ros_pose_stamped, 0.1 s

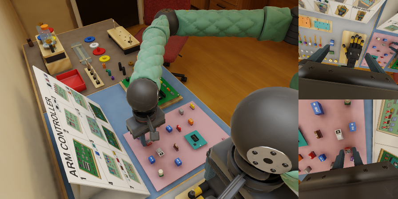R 821 -171 26, 0 0 -100, 100 6 0, 25. L 806 148 233, 0 0 -100, 0 -100 0, 110. Camera 975 213 628, -29 -65 -71, -89 46 -6
right_pose: {position: {x: 0.8206, y: -0.1707, z: 0.0258}, orientation: {x: -0.684, y: -0.729, z: 0.002, w: 0.001}}
right_gripper: {position: 0.0254}
left_pose: {position: {x: 0.8058, y: 0.1481, z: 0.2327}, orientation: {x: -1.000, y: 0.000, z: 0.001, w: 0.001}}
left_gripper: {position: 0.1100}

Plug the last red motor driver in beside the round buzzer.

right_pose: {position: {x: 0.8206, y: -0.1707, z: 0.0222}, orientation: {x: -0.684, y: -0.729, z: 0.002, w: 0.001}}
right_gripper: {position: 0.0074}
left_pose: {position: {x: 0.8057, y: 0.1482, z: 0.2327}, orientation: {x: -1.000, y: 0.000, z: 0.000, w: 0.001}}
